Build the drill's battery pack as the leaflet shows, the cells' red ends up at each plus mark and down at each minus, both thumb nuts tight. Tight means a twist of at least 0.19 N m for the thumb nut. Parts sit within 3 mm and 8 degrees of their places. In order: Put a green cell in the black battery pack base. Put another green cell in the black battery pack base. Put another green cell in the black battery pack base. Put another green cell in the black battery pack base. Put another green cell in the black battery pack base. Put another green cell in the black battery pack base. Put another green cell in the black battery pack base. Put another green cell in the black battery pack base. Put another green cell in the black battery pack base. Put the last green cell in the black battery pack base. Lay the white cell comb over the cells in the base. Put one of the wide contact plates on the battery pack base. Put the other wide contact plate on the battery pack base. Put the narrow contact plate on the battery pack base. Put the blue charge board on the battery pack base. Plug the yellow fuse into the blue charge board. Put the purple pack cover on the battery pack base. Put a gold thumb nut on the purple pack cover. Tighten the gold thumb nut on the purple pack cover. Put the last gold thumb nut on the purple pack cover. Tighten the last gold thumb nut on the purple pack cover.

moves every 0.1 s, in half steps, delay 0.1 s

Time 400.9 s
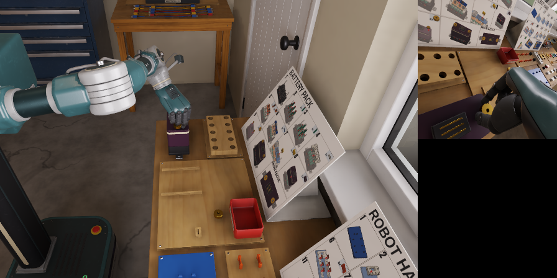C541 R478662452502600500574498433009t516524624i517553625m507544567r490540559l479540554e447591391

hold
hold
Rm500501498r500501499l500501498
R497504499500500500500
hold
R498502501m500500499r500501499
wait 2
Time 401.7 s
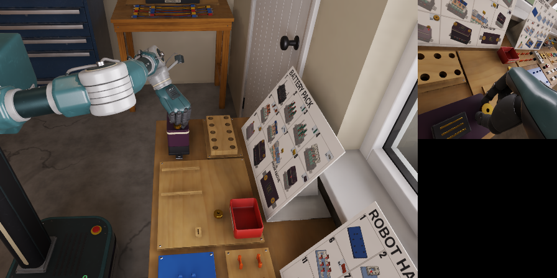C541 R478662452502600500574499432010t516524624i517553625m507545563r490542556l478541551e447591390

hold
hold
R498504501
hold
hold
R498502501
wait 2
R497502499500506500500
R497502499500514500500
R498502501500520500500
R498502501500522500500
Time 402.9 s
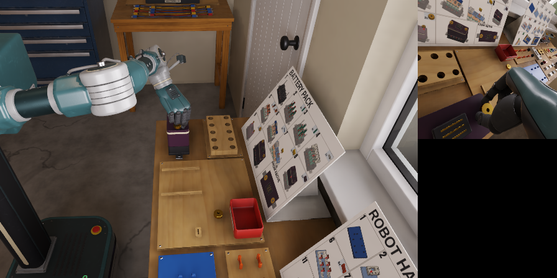C541 R478662452502600500567499426009t515525624i517553625m507545563r490542556l478541551e447592392

R498502501500522500500
R500502500499522498500
R500502500499522498500t504513497
R498502501500522500500
R498502501500522500500
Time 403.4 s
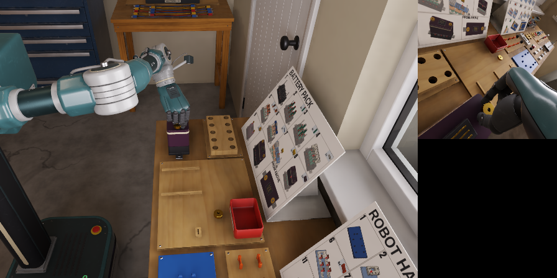C541 R478662452502600500551499414009t513525624i517553625m507545563r490542556l478541551e447595396

R501502502500522500500
R498502501499522498500
R496502501500522500500t500509498i502490496
R496502501500522500500
R496502501502522499500t499507499i501490497
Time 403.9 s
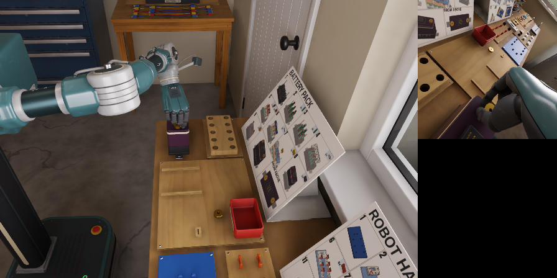C541 R479663452502600500532500405000t518533623i519547623m507545563r490542556l478541551e447597399

R496502501500522500500t498508498
R498502501500520500500
R497502499500520500500t500509498i501493497
R497502499500522500500i501493497
R497502499500522500500i501493497
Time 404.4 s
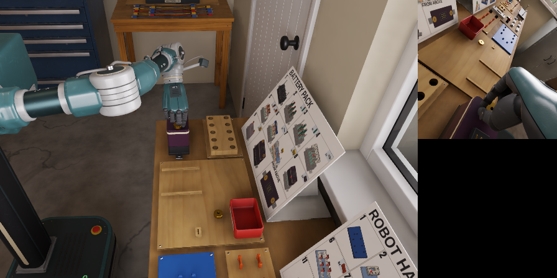C541 R479662452502600501515500401000t515533623i518544623m507545563r490542556l478541551e447599401

R498502501500522500500t501509498
R500502500500522500500i502492497
R500504500500522500500t501509497
R500502500499522498500t501511497i501493497
R500502500499522498500t501512497r499501500
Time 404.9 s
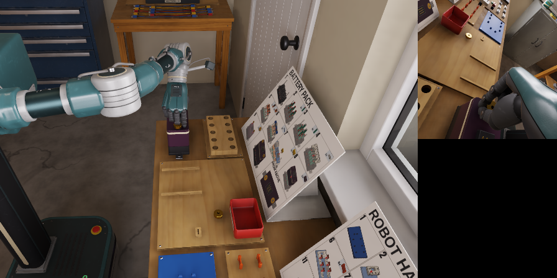C541 R479662452503600501493501400000t515535623i521544623m507545563r490542556l478541551e446602404

R499502498500518500500
R498500501500496500500
R498500501
hold
Ri501491496
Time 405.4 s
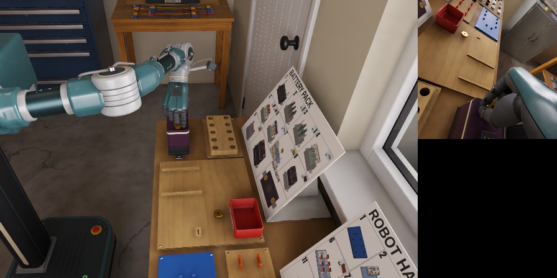C541 R479662452503600501491501400000t515536624i517546624m507545563r489543556l478541551e446602404

hold
Ri502492497
Rt501505498i500500499m500499503r500499502l500499501
Rt500495500i498514502m500498507r500498506l500499503
Rt500489501i497525503m499500508l500499505
R498498501t500488501i497521501m499501507l501499505
Ri498519500m500500502r500500502l501499503
Ri499506499m500500502r500500502
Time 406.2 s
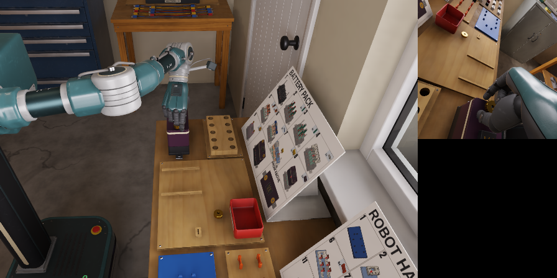C541 R479662452503600501491501400016t515526624i515569625m506544572r490541562l478540556e446602405

Ri500501500m500500502l500500502
Rr500500502
Ri500498500m500500502
Rl500500502
Rt501500501r500499501
Rl501500501
hold
Rr500500501
hold
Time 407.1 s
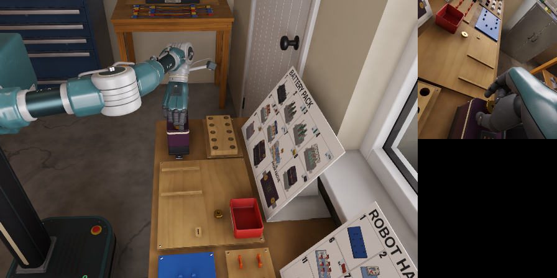C541 R479662452503600501491501400017t515525625i515570625m506544574r490540566l479539560e446601405

Rt500499500
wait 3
Rt501499499
R498498501
hold
hold
Rt499501500
hold
R497500499500496500500
R497500499500476500500
R497500497498452501500
